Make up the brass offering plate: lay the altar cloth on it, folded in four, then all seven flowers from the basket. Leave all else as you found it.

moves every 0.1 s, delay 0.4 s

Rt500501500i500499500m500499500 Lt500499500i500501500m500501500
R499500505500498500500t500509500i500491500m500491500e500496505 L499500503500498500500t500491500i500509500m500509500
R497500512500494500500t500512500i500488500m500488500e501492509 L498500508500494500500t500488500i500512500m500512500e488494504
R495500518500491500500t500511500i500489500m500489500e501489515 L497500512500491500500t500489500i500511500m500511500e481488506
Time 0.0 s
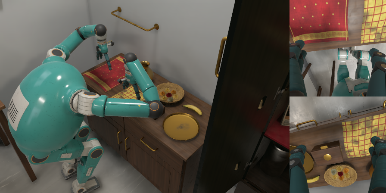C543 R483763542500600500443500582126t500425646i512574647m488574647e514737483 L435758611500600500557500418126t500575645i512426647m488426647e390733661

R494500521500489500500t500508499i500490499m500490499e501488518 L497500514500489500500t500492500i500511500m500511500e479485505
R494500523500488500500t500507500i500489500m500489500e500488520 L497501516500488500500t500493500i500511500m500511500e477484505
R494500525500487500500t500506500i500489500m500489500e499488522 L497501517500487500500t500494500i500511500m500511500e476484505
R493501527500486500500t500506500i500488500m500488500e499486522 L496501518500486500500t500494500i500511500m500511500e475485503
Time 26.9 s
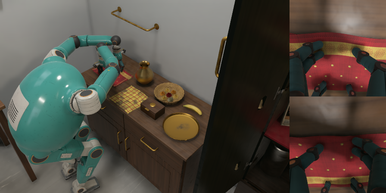C543 R428803635500600500429500571057t500462646i512537647m488537646e454741566 L449803658500600500571500429058t500538645i512463646m488463646e375750663

Rt500505500i500495500m500495500 L500502500t500495500i500505500m500505500
hold
Rt500505500i500495500m500495500 Lt500495500i500505500m500505500
Rt500505500i500495500m500495500 Lt500495500i500505500m500505500
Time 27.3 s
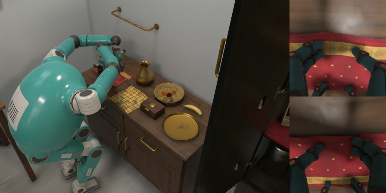C543 R428803635499600500429500571058t500462645i512536646m488536646e454740566 L449803658500600500571500429058t500538645i512463646m488464646e375750663

Rt500505500 Lt500495500
Rt500505500i500495500m500495500 Lt500495500i500504500m500505500
Rt500505500 Lt500495500i500504500m500505500
Rt500505500i500496500m500496500 Lt500495500i500504500
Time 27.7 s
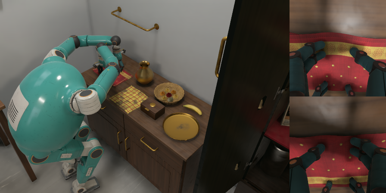C543 R428803636500600500429500571050t500466646i512532646m488532646e454740566 L449803658500600500571500429048t500533645i512467646m488468646e375750663

Rt500505500i500496500m500496500 Lt500495500i500504500m500505500
Rt500505500i500496500m500496500 Lt500495500i500504500
Rt500505500i500496500m500496500 Lt500495500i500504500m500504500
Rt500505500i500496501m500496501 Lt500495500i500504500m500504500
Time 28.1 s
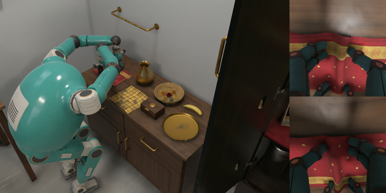C543 R428803635500600500429500571041t500470646i512528646m488528646e454740566 L449803658500600500571500429038t500527645i512471646m488472646e375750663

Rt500505500i500496501m500496501 Lt500495500i500504500m500504500
Rt500505500i500496500m500496500 Lt500495500m500504500
Rt500505500i500495500m500495500 Lt500495500i500504500m500504500
Rt500505500i500495500m500495500 Lt500495500i500503501m500504501
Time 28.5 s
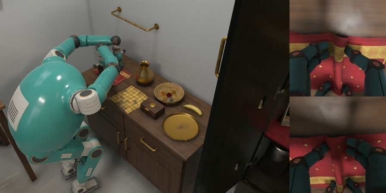C543 R428803635500600500429500571033t500474646i512524646m488524646e454740566 L449803658500600500571500429029t500521645i512475646m488476646e375750663

Rt500505500i500495500m500495500 Lt500495500i500503501m500504500
Rt500505500i500495500m500495500 Lt500495500i500504500m500504500
Rt500505500i500495500m500495500 Lt500495500i500505500m500505500
Rt500505500i500495500m500495500 Lt500495500m500505500
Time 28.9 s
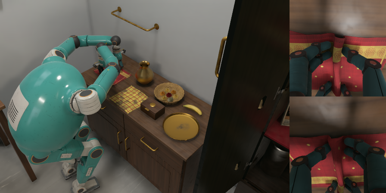C543 R428803636500600500429500571023t500479645i512520646m488520647e454740566 L449803658500600500571500429019t500516645i512479646m488481646e375750663

Rt500504500i500496500m500495500 Lt500495500i500504500m500505500
Rt500504500i500496500m500495500 Lt500495500i500504500m500505500
Rt500504500i500496500m500496500 Lt500495500i500504500m500505500
Rt500504500i500496500m500496500 Lt500495500i500504500m500505500
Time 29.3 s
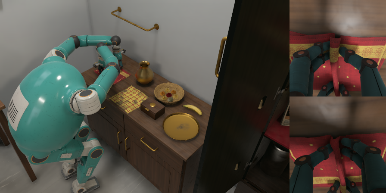C543 R428803635500600500429500571012t500485645i512514646m488514646e454740566 L449803658500600500571500429009t500510645i512484646m488485646e375750663

Rt500504500i500496500m500496500 Li500504500m500505500
Rt500504500i500496500m500496500 Lt500499499i500505500m500506499
Rt500499500i500495500m500495500 Li500505500m500502499
Ri500495500m500494500 Li500506500
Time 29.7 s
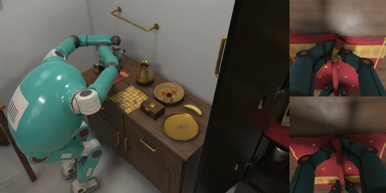C543 R428803635500600500429500571003t500490645i512510646m488509646e454740566 L449803658500600500571500429000t500505646i512487646m488489647e375750663

Ri500494500 Li500506499
Ri500494500m500498500 Li500502499
Rt500504499i500497499m500497499 Lt500492496i500506497m500506498
Rt500510496i500493496m500492496 Lt500486493i500510495m500511496
Rt500516493i500489494m500487494 Lt500482491i500513494m500514494
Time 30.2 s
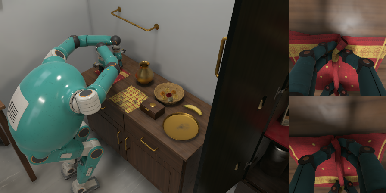C543 R427803636500600500429500571000t500489646i512506647m488506647e454740566 L449802658500600500571500429000t500507646i512491647m488490647e375750663

Rt500518491i500487493m500486493
hold
Rt500517492i500488494
hold
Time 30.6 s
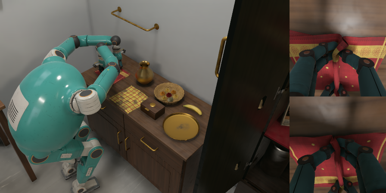C543 R428803636500600500429500571000t500488646i512505647m488505647e454740566 L449803658500600500571500429000t500506646i512491646m488492646e375750663

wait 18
R501501499 L500500501
R501498499 L500497501
R500494500 L500493501
R499490500 L500490501
R499488500 L500488501
R499487500 L500487500
R499486500 L500485500
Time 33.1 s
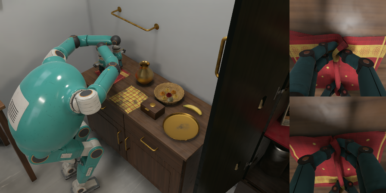C543 R428802635500600500429500571000t500489645i512504646m488504647e454740566 L449802658500600500571500429000t500505646i512491646m488492646e375749663

R500484500 L500484500
R500483500 L501483500
R500483500 L500483501
R500483499 L500482501
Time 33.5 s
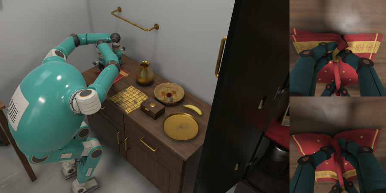C543 R428797636500600500429500571000t500489645i512504646m488504647e454737566 L449797658500600500571500429000t500505646i512491646m488492646e375747663

R500482499 L500482500
R500481499500499500500 L500482500500499500500
R500482499 L500482500e502486501
R500483499500499500500 L500482499500499500500e499480502
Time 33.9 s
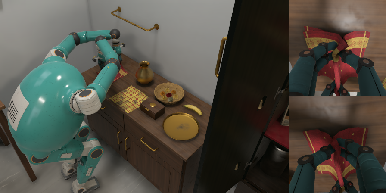C543 R428790636500600500429500571000t500489645i512504646m488504647e455734566 L449789658500600500571500429000t500505646i512491646m488492646e376744663

R500483498 L501482499
R500483497500499500500e503488498 L500484499500499500500
R500483497 L500484498
R500486497500499500500 L500485498500499500500e501488500
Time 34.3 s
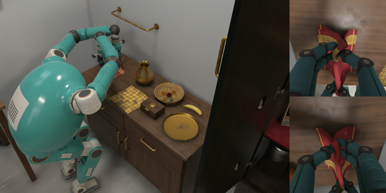C543 R428782635500600500429500570000t500489645i512504646m488504647e455729566 L449781658500600500571500430000t500505646i512491646m488492646e376740664

R500487497 L500487498500499500500e501487500
R500488497 L500488499500499500500e500488500
R500490497 L500489499e499491500
R500492498 L500491500e499493500
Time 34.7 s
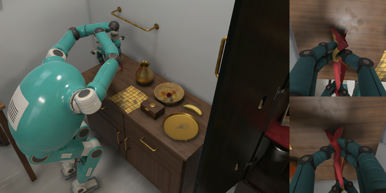C543 R428774634500600500428500569000t500489645i512504646m488504647e456725566 L449774657500600500572500431000t500505646i512491646m488492646e377735664

R500493499500499500500 L500494500e499493500
R500496499 L500497500500499500500e499496500
Le499499500
hold
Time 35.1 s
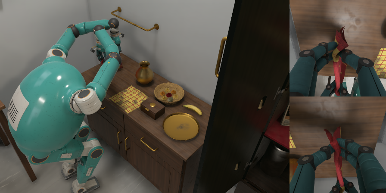C543 R428770633500600500427500569000t500489645i512504646m488504647e457722565 L449769656500600500573500432000t500505646i512491646m488492646e377730664

hold
hold
hold
hold
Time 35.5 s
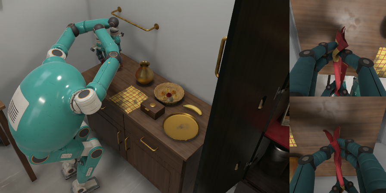C543 R428768633500600500427500568000t500489645i512504646m488504647e457721565 L449768656500600500573500432000t500505646i512491646m488492646e377728664

hold
hold
hold
hold
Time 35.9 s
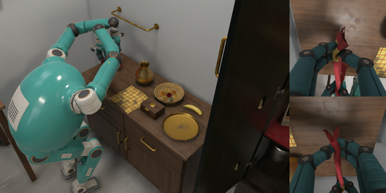C543 R428768633500600500427500568000t500489645i512504646m488504647e457721565 L449768656500600500573500432000t500505646i512491646m488492646e377728664

R500500499 L501500500
R502498496499498500500 L501498498499498500500
R505497492498496499500 L502496496499496499500
R507496489498494498500 L502495494499494498500
R508495487499493498500 L502495493499493498500
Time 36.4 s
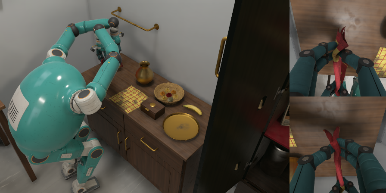C543 R428768633500600500427500568000t500489645i512504646m488504647e457721565 L449768656500600500573500432000t500505646i512491646m488492646e377728664

R509494486498492498500 L503495492498492498500
R510494485498491498500 L503494491498491498500
R511494484498490498500e515493493 L503493490498490497500
R513493482498490497500e517489490 L504492489498489497500
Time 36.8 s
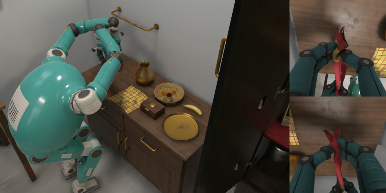C543 R430767630502600498423502564000t500489645i512504646m488504647e460721564 L449766654502600499577498436000t500505646i512491646m488492646e377728664

R514492481498490497500e517484489 L504492488498489497500
R514492481498489497500e516482488 L504493487498488496500
R515492480497488496500e516483487 L504493487498487496500
R517492480498488496500e516486486 L505491486498487496500
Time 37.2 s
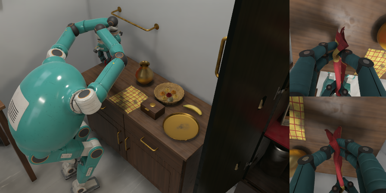C543 R435764624505600497415506553000t500489645i512504646m488504647e467719561 L451764651505600497584494447000t500505646i512491646m488492646e377727664

R518494479498487496500e517488485 L505492485499487496500
R519494479498487496500e516482482 L506492485499487496500
R519492479498487496500e516483481 L505492484499486496500
R519492478498487496500 L505492483499486495500
